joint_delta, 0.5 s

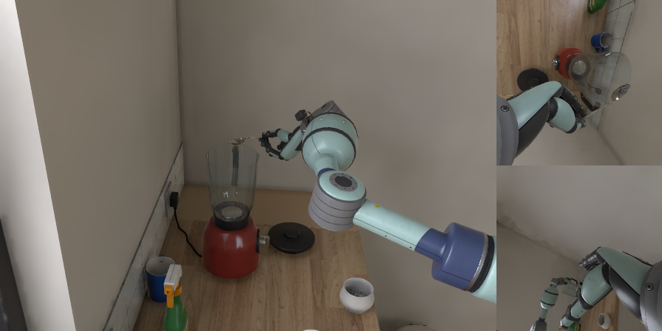R joints 42 24 0 129 -91 71 -89, 422 -80 1398, -30 95 8, 95 31 -9, 96, tips 15 -12 123, 21 106 124, 4 106 125, -13 107 122. L joints 124 72 -117 82 53 -76 -129, 590 695 1286, 68 73 -8, 23 -11 97, 0, tips 15 -41 124, 23 -53 125, 6 -52 125, -10 -43 56. Torso joints 508. Camera -649 676 1876, 88 5 -48, 7 -100 3

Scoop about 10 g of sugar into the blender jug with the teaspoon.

R500500500499500500500500t500500500 L502563563530521598599500t500486495i498508497m499507497r500500500
